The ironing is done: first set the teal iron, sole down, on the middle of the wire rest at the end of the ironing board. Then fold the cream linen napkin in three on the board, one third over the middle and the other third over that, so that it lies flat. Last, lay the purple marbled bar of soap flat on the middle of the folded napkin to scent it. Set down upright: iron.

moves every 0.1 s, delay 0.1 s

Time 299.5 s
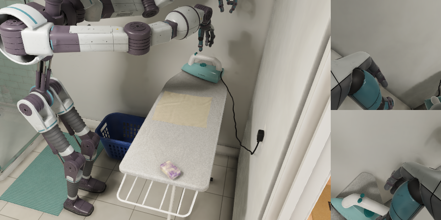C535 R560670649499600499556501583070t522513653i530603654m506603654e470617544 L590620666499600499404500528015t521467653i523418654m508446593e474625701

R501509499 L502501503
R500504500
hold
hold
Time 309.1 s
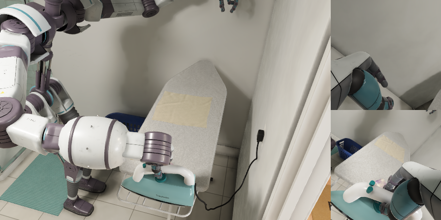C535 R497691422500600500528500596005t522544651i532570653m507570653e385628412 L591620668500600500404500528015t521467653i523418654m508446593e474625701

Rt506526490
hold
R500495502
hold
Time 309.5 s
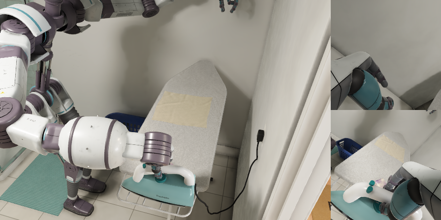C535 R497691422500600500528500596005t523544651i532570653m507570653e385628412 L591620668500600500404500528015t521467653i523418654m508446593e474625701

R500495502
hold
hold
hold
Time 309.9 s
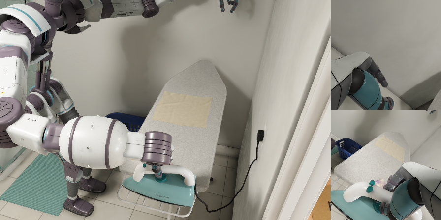C535 R497691422500600500528500596005t523544651i532570653m507570653e385628412 L591620668500600500404500528015t521467653i523418654m508446593e474625701

hold
hold
hold
hold
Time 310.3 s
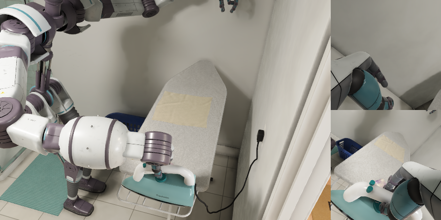C535 R497691422500600500528500596005t523544651i532570653m507570653e385628412 L591620668500600500404500528015t521467653i523418654m508446593e474625701

hold
R499496500500501499500
R499498499500503499500
R499500498500505500500
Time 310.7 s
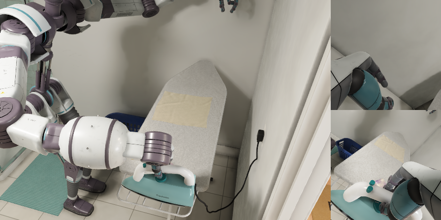C535 R497691422500600500529500596005t523544651i532570653m507570653e384628412 L591620668500600500404500528015t521467653i523418654m508446593e474625701

R499500498500505500500
R499500498500504500500
R498500497
R498500497
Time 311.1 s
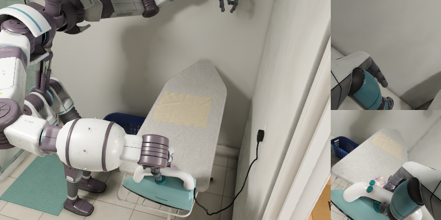C535 R497693421500600500534500594005t523544651i532570653m507570653e383629412 L591620668500600500404500528015t521467653i523418654m508446593e474625701

R498500497
R499500499
R499501500
R499501501
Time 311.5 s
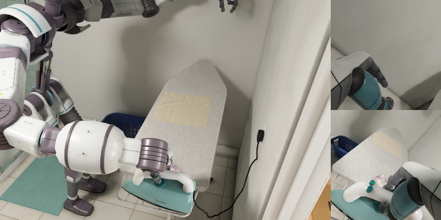C535 R496695420500600500535500594005t523544651i532570653m507570653e383629412 L591620668500600500404500528015t521467653i523418654m508446593e474625701

R499501501
R500501501t506525490i497478490
R500501501
R500503501t506526491m500491496e500499500
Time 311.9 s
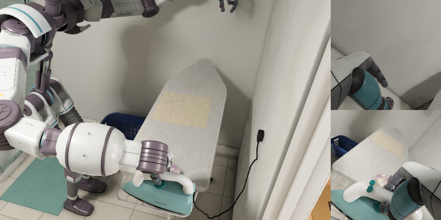C535 R496697420500600500534500594004t523545651i531570653m507569652e383630412 L591620668500600500404500528015t521467653i523418654m508446593e474625701

R499503500t506524491i501482493e500499500
R499503500
R499495500t504521492m500498499
Rt503521492i501481493m500498500
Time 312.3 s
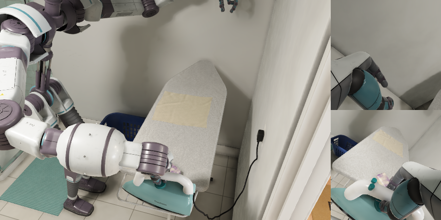C535 R496699420500600500534500594000t525549651i528567652m507563650e383630412 L591620668500600500404500528015t521467653i523418654m508446593e474625701

hold
R500495501t502522492i499480492m500497499
Ri497479490
hold
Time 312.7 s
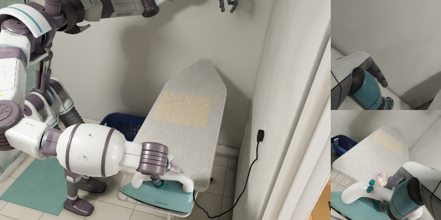C535 R496699420500600500535500594000t524548651i531566653m507564651e383630412 L591620668500600500404500528015t521467653i523418654m508446593e474625701

R500499500t503513496i501489496m500498499
Rt502501500i504498500m500501501
R499499500t501500500i503500501m500502501
Rt500499499m500502500
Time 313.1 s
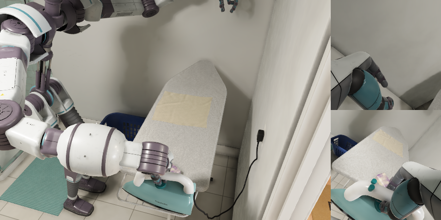C535 R497699420500600500535500594000t524546652i530569653m507564652e383631412 L591620668500600500404500528015t521467653i523418654m508446593e474625701

Rt500500499i501499499m500502500
Rt500500499i501499499m500502500
Rt500496500i501503499m500505500
Rt499489501i500510500m500512501
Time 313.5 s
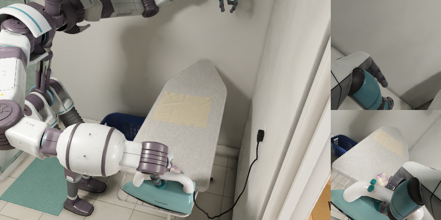C535 R496699420500600500535500594002t524545651i531570654m507566652e383631412 L591620668500600500404500528015t521467653i523418654m508446593e474625701

Rt498485502i500516500m500518502
Rt498485502i499516501m499518502
Rt499487501i499513501m499514501
Rt500489501i499510501m500511501
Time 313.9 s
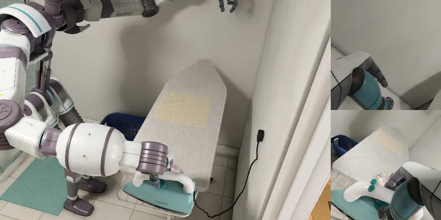C535 R496698420500600500535500594033t522531653i531585654m506584654e383630412 L591620668500600500404500528015t521467653i523418654m508446593e474625701

Rt500493500
Rt500497500i500503500
Rm500501500
hold
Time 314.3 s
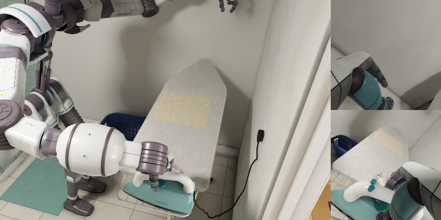C535 R496698420500600500535500594054t522521653i530595655m506595655e383631412 L591620668500600500404500528015t521467653i523418654m508446593e474625701

R500495500
R500487500
R500474501
R500462503
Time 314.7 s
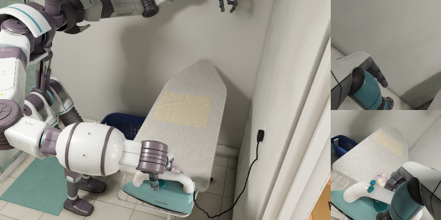C535 R496695420500600500535500594054t522521653i530595654m506595655e383629412 L591620668500600500404500528015t521467653i523418654m508446593e474625701

R502455508
R504455515e501484498
R506461521
R506471522
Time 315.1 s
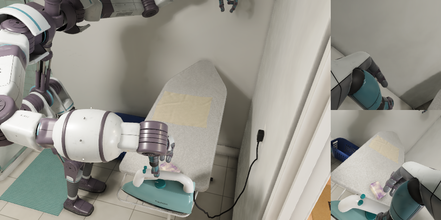C535 R497680423500600500535500594054t522521653i530595654m506595655e383625411 L591620668500600500404500528015t521467653i523418654m508446593e474625701

R505483518
R503493509
hold
R500500499
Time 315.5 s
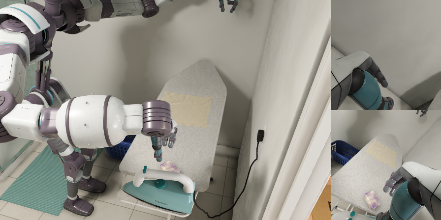C535 R499672430500600499535501594054t522521653i530595654m506595655e384622411 L591620668500600500404500528015t521467653i523418654m508446593e474625701

hold
hold
hold
R500501500
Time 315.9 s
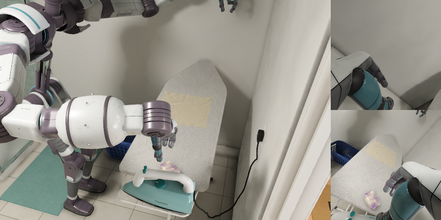C535 R499672430500600500535500594054t522521653i530595654m506595655e384622411 L591620668500600500404500528015t521467653i523418654m508446593e474625701

hold
hold
hold
hold
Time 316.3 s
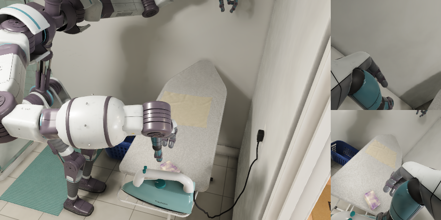C535 R499672430500600500535500594054t522521653i530595654m506595655e384623411 L591620668500600500404500528015t521467653i523418654m508446593e474625701

Rt500497500i499504501m500496498
Rt500487502i497515502m500480487
Rt500476501i495522501m501463464
Rt500472498i493527497m502466453
Rt500479497i495519496m502484460
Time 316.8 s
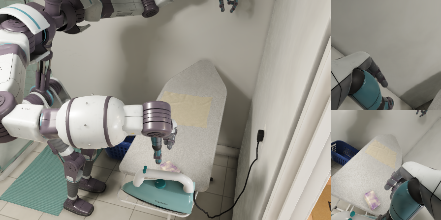C535 R499672430500600500535500594066t521502655i526614656m507564628e384623411 L591620668500600500404500528015t521467653i523418654m508446593e474625701

Rm501498478
Rm501499489
Rm500499494
hold
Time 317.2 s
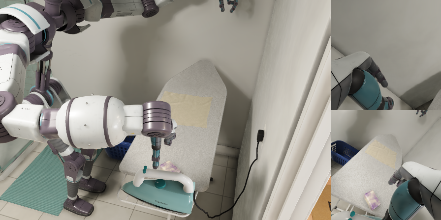C535 R499672430500600500535500594085t521486652i522629653m508556597e384623411 L591620668500600500404500528015t521467653i523418654m508446593e474625701

R501500502500501500500t500502501i499491502 L499502498
R505502509500504500500t500505501i499487502 L497508492
R510505519500508500500t500508501i500486501 L494516484
R515508531500513500500t500510501i500489500 L490526473
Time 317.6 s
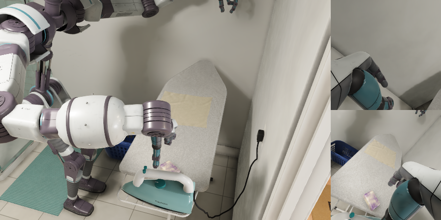C535 R500672431500600500537500593079t521488652i521621654m508555593e384623411 L590621667500600500404500528015t521467653i523418654m508446593e474626702

R519509540500516500500t500511501i500490500e501500500 L488533466
R521509545500517499500i500490500 L486536463500499500500
R522509545500518499500i500489500 L486536463
R522509545500518499500t500502498i500489500 L486535463
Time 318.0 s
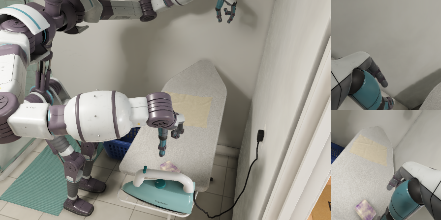C535 R508676448499600500557501582057t522502655i521604654m508555593e386624412 L585635652500600500404500527015t521467653i523418654m508446593e470636703

R521510545500518499500t500505499i500489500 L486536462
R521510545500518499500t500509499i501489500e514500505 L486536462
R522511545500519499500t500510500i501489500e517499506 L486537462
R522510544500519499500t500511500i501490500e521500508 L486536462499499501500
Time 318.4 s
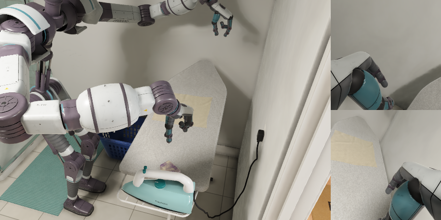C535 R516680466499600499576501565043t522509653i522591654m508555593e393624414 L579650637500600500404500527015t521467653i523418654m508446593e468644702

R521510545500518499500t500511500i500496500e524503510 L486537462
R522510545500518499500t500511500i500497500e527503512 L486536462
R522510545500518499500t500511500e530504514 L486537462
R521511545500518499500t500511500e532506517 L486536462500500500500e500517490
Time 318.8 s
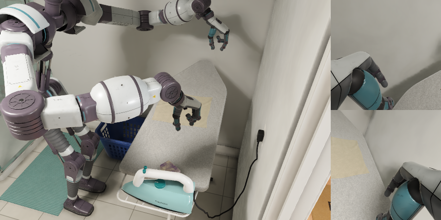C535 R524684482499600500589501546028t522521653i523584655m508555593e401625418 L574663624499600500403500526015t521467653i523418654m508446593e468650700

R521510544500518499500t500500499i500499500e534508520 L486536463
R521512543500518499500t501508498i502489497m500500498e535510523 L486536463500499500500
R520516542499518499500t500501500i500499500m500499500e536513525 L486538463
R520519540499519499500t500503501i500502501m500500501e535516527 L487538464
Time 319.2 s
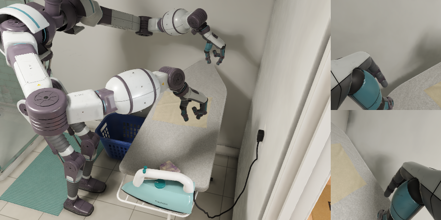C535 R532688499499600501597501523019t522528652i523580654m508555593e414628426 L568678608499600500403499525015t521467653i523418654m508446593e468657695

R519522538499519499500t499501501m500500501e534517529 L487540465
R518525535500518499500t500505499i500496499m500500499 L487540467
R516528532499517499500t500502500i500501500m500500499 L488540469
R513528527499516500500 L490536474500499500500
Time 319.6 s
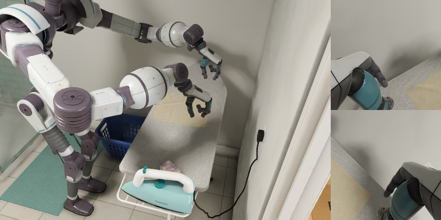C535 R541698517499600501600501494013t522533653i523579654m508554593e431637440 L562695592499600500403499525015t521467653i523418654m508446593e467668686

R510525521499513500500m500500501 L492531479
R507520514499510499500 L495522486
R504514509499506499500i499501500 L496516491
R502506505500503499500e505501506 L498507496
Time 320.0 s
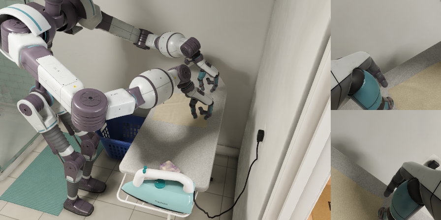C535 R544707524499600500598501479015t522533653i523582655m508554593e436642448 L559706585499600500403499524015t521467653i523418654m508446593e467673682

R500502501500501500500 L499503499
R500500500 L500500500
hold
hold
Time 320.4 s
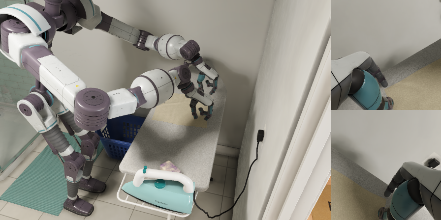C535 R545708525500600500597500476015t522533653i523583655m508554593e437643449 L559708584499600500403499524015t521467653i523418654m508446593e466674682

Lt500501500i500499500
R499505499500497500500t500497500i500503500 L500505501500501500500t500504500i499496500
R497513498500493500500 L500513502
R497518497500492500500 L500519502500502500500
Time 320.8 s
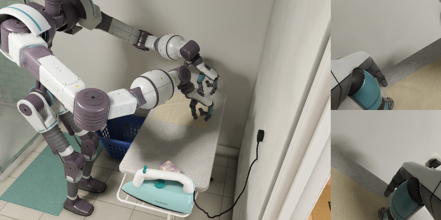C535 R545710525499600500598501479017t522532653i523584655m508554593e437643449 L559709584499600500403499525018t521469653i523415654m508446593e466674682

R499517498 L501517501500501500500
R500512499 L501512500
R500508500 L500508500
R500505500 L499506500
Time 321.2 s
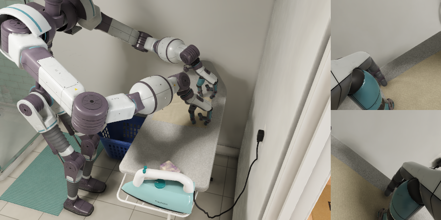C535 R544716525499600500599501484019t521530653i523586655m508554593e435646448 L559716585499600500403499526020t521471653i522414654m509446593e464676682

R500504500
Ri499501500 L500505500
hold
R500504500
L500504500t501500500i500501501
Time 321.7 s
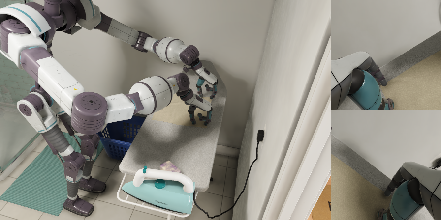C535 R544716525500600500599500484019t521530653i522586655m508554593e435646448 L559716585500600500403500526020t521470653i522413654m509446593e464677682

hold
Rt500499500
L500504500
hold
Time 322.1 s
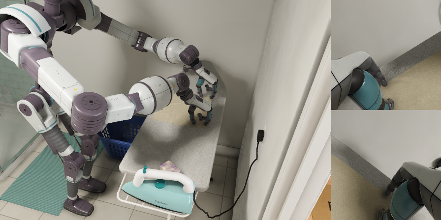C535 R544716525500600500599500484019t521530653i522586655m508554593e435646448 L559716585500600500403500526020t522470653i522414655m509446593e464677682

R500503499i500501500
hold
Rt501499501 Li501502500
Rt500503500i500497500 L499504500t500497500i501506500
R499503500t500504500 L498504501t500496500i501507500
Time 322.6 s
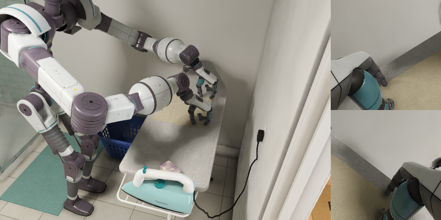C535 R544716525500600500599500484019t521530653i523586654m508554593e435646448 L559715585500600500403500526020t522470653i523414655m509446593e464677682

R497504500t500505500i500496500 L497504501t500496500i501508499
R496504500i500495500 L496504501t500496500i501509499
R496503500t500504500i501495500 L495504501i501508499
R496503501t500504500i501494500 L496504501t500497500
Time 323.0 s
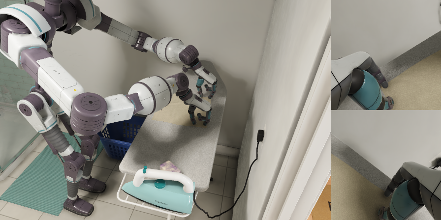C535 R543716525500600500599500484014t522535653i522585655m508554593e434647448 L558715585500600499403500526011t522465653i523421655m509446593e463677683

R496504501i501493500 L497504501t499497500i500506500
R496504501t500504500i501493500 L497504501t499496500
R496504501t500504500i501492499 L496504501t500496500i501507500
R496504501t500504500i501491499 L496504501t500496500i501509499
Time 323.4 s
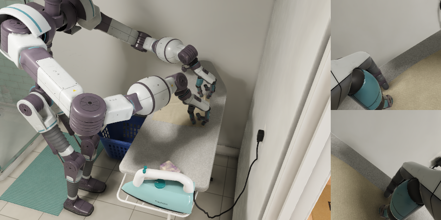C535 R542716525501600500599499484006t522540653i523580656m508554593e434647447 L557715585500600499403500526005t521460653i524425656m508446593e463677684

R496504501t500504500i501492499 L496504502t500496500i501509499
R496503501t500504500i501493500 L496504502t500496500i501509499
R496503502t500504500i501493500 L496504501500500500500t500496500i501507499
R496504501t500504500i501493499 L496504501t500496500i501507498
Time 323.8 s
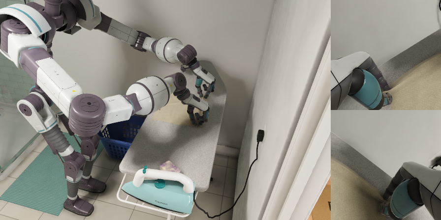C535 R540716525501600500599499484000t522545653i524575656m508554593e433647447 L556715586500600499403500526000t522456653i524432656m508446593e462677684

R497504501t499504500i501491499 Lt500496500
Rt499504500i501492499 Lt500496501i500501500
Rt500504500i501492499 Lt500496500i500501500
Rt500505500i501492498 Lt500494500
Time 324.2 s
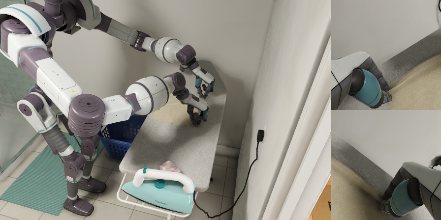C535 R540716525500600500599500484000t521549654i524569656m508554593e433647446 L555715586500600499403501526000t521453654i525433656m508446593e462677685

Rt500506500 Lt500492499
Rt500506498i501491497m500500499 Lt500493499i500504499
Rt501512496i502485495m500500496 Lt501492497i502510497m500500499
Rt502517493i504479492 Lt502487495i503516495m500501496
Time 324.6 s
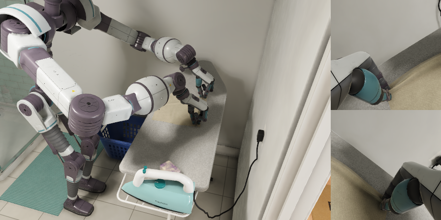C535 R539716526500600500599500484000t521550654i524569656m508554593e433647446 L555715586500600499403500526000t521451655i524432656m508446593e462677685

Rt502518493i504478492m500500496 Lt502481493i504521493
Rm500500496 Lm500500496
Rm500500496 Lm500500496
Rm500500496 Lm500500496
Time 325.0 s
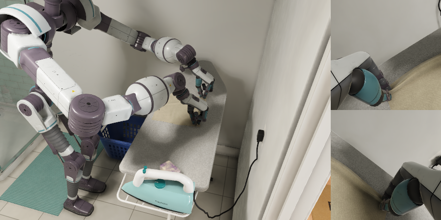C535 R540716525500600500599500484000t522549654i526568656m508554587e433647446 L555715586500600499403500526000t521451654i528435656m509446588e462677685

R499501501m500500496 L500501501m500500496
R497496501m500500496 L499496501m500500496
R494489502m500500496 L496489501m500500496
R491481503 L491481502m500500496
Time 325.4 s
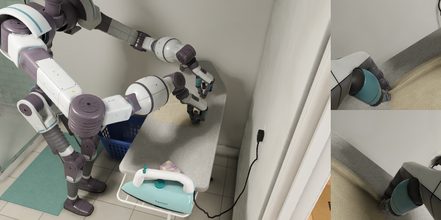C535 R539715526500600500599500484000t522549654i526567656m509554582e433647446 L555715586500600500403500526000t519451654i528435655m509446583e462677685

R490482503m500501498 L489482502m500499497
R493491501m500501498 L493490502
Lm500498499
hold
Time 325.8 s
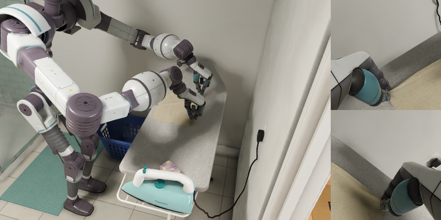C535 R536709526500600500599500484000t522549654i526567656m509555579e432645444 L551709586500600499403501526000t519451654i528435655m509445579e462675687

hold
hold
hold
hold
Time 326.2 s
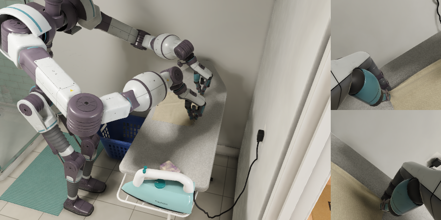C535 R536709526500600500599500484000t522549654i526567656m509555578e432645444 L552709586500600499403500526000t518450654i528435655m509444579e462675687

hold
hold
R498498501 L497499501
R493494502 L492495503
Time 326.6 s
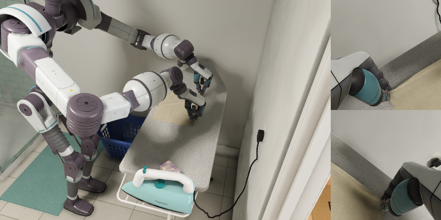C535 R536709526500600500599500484000t522549654i526567656m509555578e432645444 L552709586500600499403500526000t518450654i528435655m509444579e462675687

R485490504e497494494 L484491505
R477489506e494494492 L477489506
R471492508e491497491 L470492507
R468496508e490501491 L467497508
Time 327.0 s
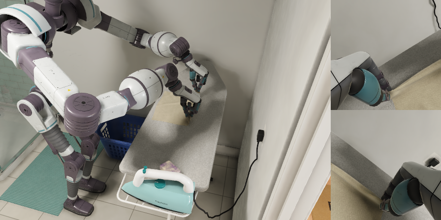C535 R529706528500600500599500484000t522549654i526567656m509555578e430643442 L545705588500600499403501526000t518450653i528436655m509444579e460674691

R467504509e490505493 L467505508
R470510507e490507494 L470510508
R477513506 L476512506
R482517505 L481516505
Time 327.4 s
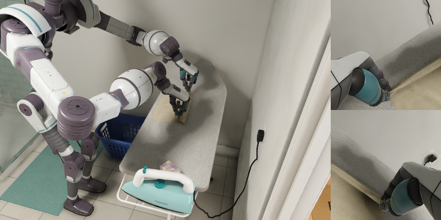C535 R517707531500600500599500484000t522549654i526567656m509555578e426645439 L532707592501600499403501526000t517450653i528436655m509444579e453674699

R488517503 L487517503
R492516502 L493515502
R496513501 L497513501501500501500
R498510500 L499510501
